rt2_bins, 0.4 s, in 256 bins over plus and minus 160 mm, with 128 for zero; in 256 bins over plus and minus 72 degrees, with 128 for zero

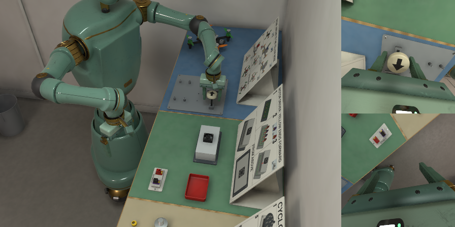R 539 -435 1066, 0 0 -100, 0 -100 0, 110. L 590 111 922, -1 0 -100, -91 -41 1, 58. Base. Camera 1234 -983 2006, -46 56 -68, 80 60 -4

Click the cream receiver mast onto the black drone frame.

0 128 128 128 128 128 128 0 128 128 127 128 128 128 212 128 128 128
